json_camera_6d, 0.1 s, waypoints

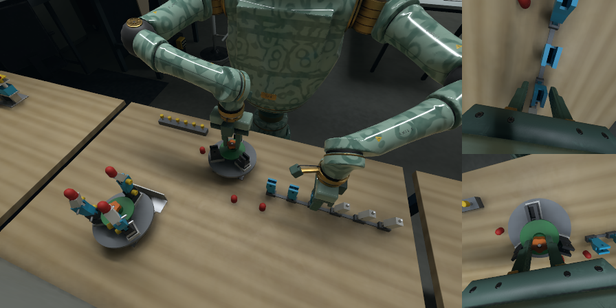R 3 -34 668, 1 62 79, 95 24 -21, 29. L 244 130 616, 2 62 78, 34 -74 58, 41. Base. Camera 615, -2 -62 -79
{"right": {"position": [0.003, -0.034, 0.668], "rotation": [0.318, -0.750, 0.580, 0.948, 0.243, -0.206], "gripper": 0.029}, "left": {"position": [0.244, 0.130, 0.616], "rotation": [-0.941, -0.253, 0.223, 0.337, -0.739, 0.583], "gripper": 0.041}, "base": [0.000, 0.000, 0.000]}

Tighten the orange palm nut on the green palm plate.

{"right": {"position": [0.003, -0.033, 0.667], "rotation": [0.569, -0.654, 0.498, 0.822, 0.441, -0.360], "gripper": 0.000}, "left": {"position": [0.245, 0.130, 0.616], "rotation": [-0.942, -0.253, 0.223, 0.337, -0.739, 0.583], "gripper": 0.041}, "base": [0.000, 0.001, 0.001]}
